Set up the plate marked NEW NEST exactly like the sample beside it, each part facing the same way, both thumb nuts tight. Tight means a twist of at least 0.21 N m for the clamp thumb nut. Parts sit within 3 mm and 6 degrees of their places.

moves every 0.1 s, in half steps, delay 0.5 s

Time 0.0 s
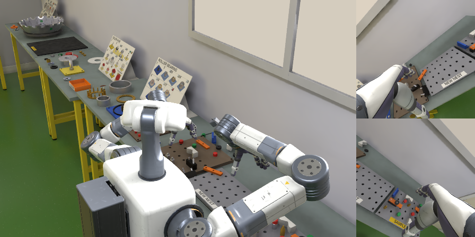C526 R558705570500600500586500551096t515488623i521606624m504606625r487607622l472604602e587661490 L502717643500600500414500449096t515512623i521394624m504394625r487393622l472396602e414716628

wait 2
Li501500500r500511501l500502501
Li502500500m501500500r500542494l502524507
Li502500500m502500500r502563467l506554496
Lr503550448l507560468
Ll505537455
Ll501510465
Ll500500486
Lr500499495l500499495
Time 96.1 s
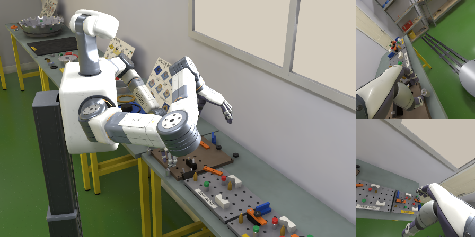C526 R528666588500600500599500517096t515488623i521606624m504606625r487607622l472604602e499633501 L485765672503600497448504586038t515480624i523426626m506426625r490459566l479461560e428671746

hold
hold
L500514502500498502500
L500528502t500496500i500504500m500504500
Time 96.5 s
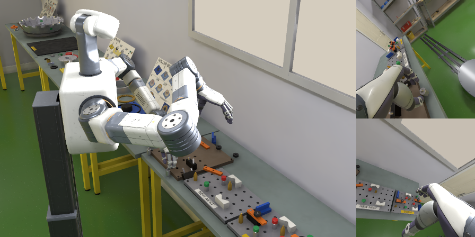C526 R528666588500600500599500517096t515488623i521606624m504606625r487607622l472604602e499633501 L485766672503600497449504586038t515480624i523426626m506426625r490459566l479461560e429672746

L500538502502498502500i500503500m500502500e518516492
L500538500t500496500i500505500m500504500
L502530500t500490500i500505500m500510500
L500522500i500505500m500505500
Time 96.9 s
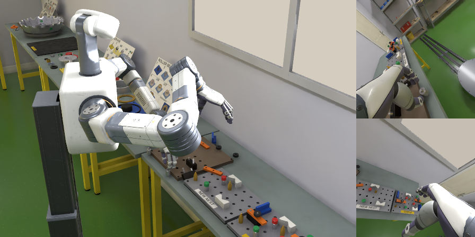C526 R528666588500600500599500517096t515488623i521606624m504606625r487607622l472604602e499633501 L485766672503600497449504586038t515480624i523426626m506426625r490459566l479461560e429672746

L500512500t500497500i500506500m500505500
L498506500i500501500m500501500
Lt500497499i500502499m500504499l500500499
Lt501489497i500505498m500506498r500500497l501500498
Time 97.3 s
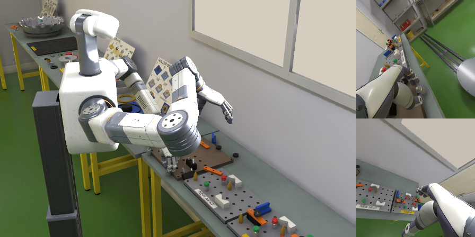C526 R528666588500600500599500517096t515488623i521606624m504606625r487607622l472604602e499633501 L485773672502600498448503586030t515476624i523431626m506430625r490459566l479461560e432675744

Lt501486496i499507498m500507497l501500497
Lt501490497i499505499m500505498r500500497
Lt501490497i499505499r500500497l501500497
Lm499505498r500500497
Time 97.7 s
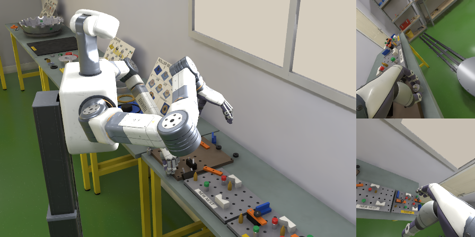C526 R528666588500600500599500517096t515488623i521606624m504606625r487607622l472604602e499633501 L485775672502600498448503586019t515470624i523436626m506437625r490459566l479461560e433676744

Li499506498r500500497l500500498
Lt501489497m500506498r500500497l500500498
Lm500506498l500499498
Lr500499497l500499498
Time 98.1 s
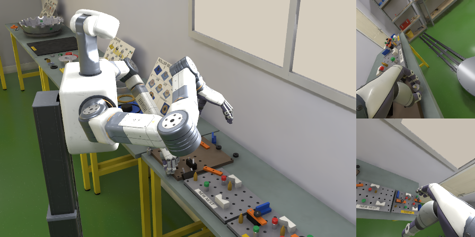C526 R528666588500600500599500517096t515488623i521606624m504606625r487607622l472604602e499633501 L485775673502600498448503586015t515468624i523437625m507439625r490459563l479461557e433676744

hold
L500494500
L500484500t501488496r499499499l500499499
L508468494500496500500
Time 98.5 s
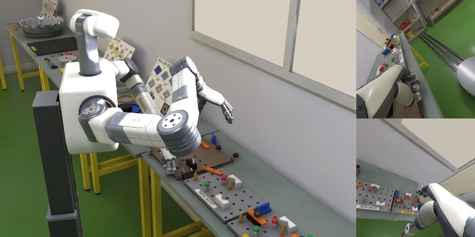C526 R528666588500600500599500517096t515488623i521606624m504606625r487607622l472604602e499633501 L485775673502600498448503586015t515468624i523437625m506439625r490460559l479461554e433676744

L522450482500492500500
L543442469500486500500
L561446453500484500500
L575458441500482500500
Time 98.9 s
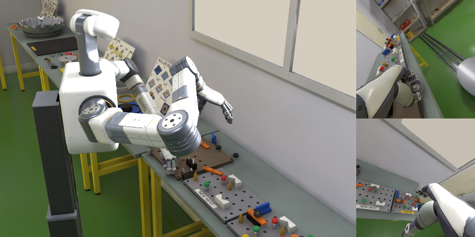C526 R528666588500600500599500517096t515488623i521606624m504606625r487607622l472604602e499633501 L484775673502600498448503586014t515468624i523437625m506439625r491459557l479460552e432675744

L583468436500482500500
L587474436500482500500
L587480436500482500500
L589482434500482498500
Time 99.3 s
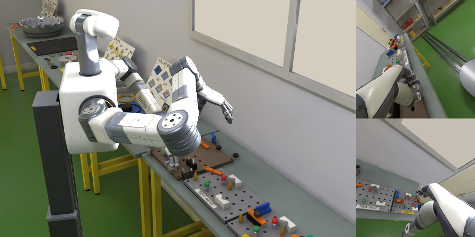C526 R527666588500600500599500517096t515488623i521606624m504606625r487607622l472604602e499633501 L490766669502600498443503582014t515467624i523437625m506439625r490458556l478459551e433676744

L587486434500482498500e575536445
L589486434500482498500
L589490434500482500500
L589494434500480500500t500489497i499507498r500499499l500499500
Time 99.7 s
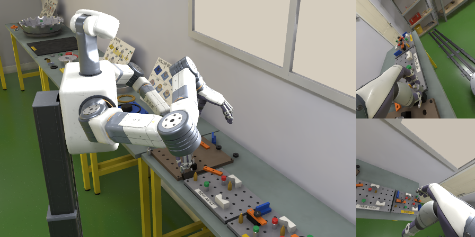C526 R528666588500600500599500517096t515488623i521606624m504606625r487607622l472604602e500633501 L505760657501600498434502575014t515467624i523437625m506439625r490458556l478459551e445684737

L587498434500482498500
L585506434500482498500
L585518436500482498500
L573534443502482500500
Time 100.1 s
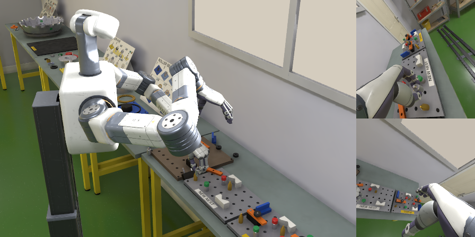C526 R528666588500600500599500517096t515488623i521606624m504606625r487607622l472604602e500633501 L520758646502600498426503568014t515467624i523437625m506439625r490458556l478459551e456689729

L555548459500484500500
L532548475500488498500e515522450
L514538490
L504522498
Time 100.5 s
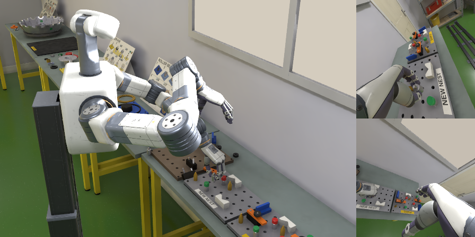C526 R528666588500600500599500517096t515488623i521606624m504606625r487607622l472604602e500633501 L537757633502600498419503558014t515468624i523437625m506439625r490457556l478458551e469695715

L500512502
hold
hold
hold
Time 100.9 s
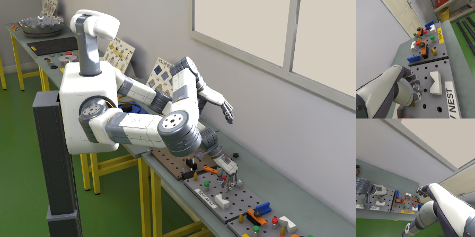C526 R528666588500600500599500517096t515488623i521606624m504606625r487607622l472604602e499633501 L549766624502600499413502549014t515468624i523437625m506439625r490457556l478458551e476700700

hold
hold
L498504500500500498500
L498510500498500496500
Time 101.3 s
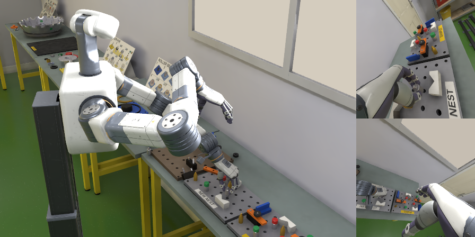C526 R528666588500600500599500517096t515488623i521606624m504606625r487607622l472604602e499633501 L550768624503600499413503548014t515468624i523437625m506439625r490457556l478458551e476701699

L498514500
L500512500
L500514500
L500516500
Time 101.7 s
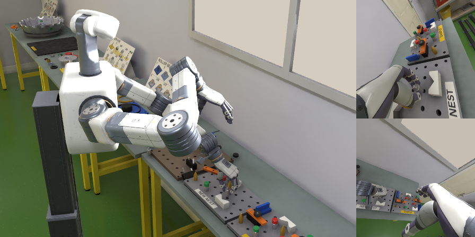C526 R528666588500600500599500517096t515488623i521606624m504606625r487607622l472604602e499633501 L550768624503600499413503549014t515468624i523437625m506439625r490457556l478458551e476701699

L500516500
L500512500
hold
hold
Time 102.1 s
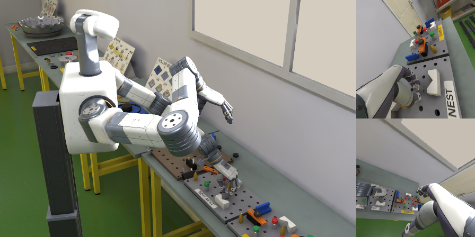C526 R528666588500600500599500517096t515488623i521606624m504606625r487607622l472604602e499633501 L549771624504600498413505549014t515468624i523437625m506439625r490457556l478458551e474703699

L500500500
hold
hold
Lt500494498i500503499m500503499
